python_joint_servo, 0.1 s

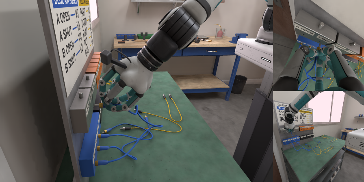R joints -38 50 75 127 -33 10, 740 385 281, 65 -5 -75, -30 -93 -20, 3, tips 0 -8 141, 8 -3 141, 4 6 140, -4 13 143, -11 -8 143. Torso joints 850. Base. Camera 662 797 520, 0 -90 -45, -100 -1 1
arm.servo_j([-0.655, 0.870, 1.317, 2.220, -0.581, 0.167])
arm.gripper.move(0.003)
arm.move_thumb(0.000, -0.008, 0.141)
arm.move_index(0.008, -0.003, 0.141)
arm.move_middle(0.004, 0.006, 0.140)
arm.move_ring(-0.004, 0.013, 0.143)
arm.move_little(-0.011, -0.008, 0.143)
torso.move(0.850)
base.move(0.000, 0.000, 0.000)

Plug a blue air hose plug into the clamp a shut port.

arm.servo_j([-0.655, 0.868, 1.318, 2.221, -0.582, 0.165])
arm.gripper.move(0.010)
arm.move_thumb(0.000, 0.007, 0.130)
arm.move_index(-0.014, 0.004, 0.122)
arm.move_middle(-0.009, -0.013, 0.122)
arm.move_ring(0.010, -0.013, 0.120)
arm.move_little(0.016, 0.007, 0.120)
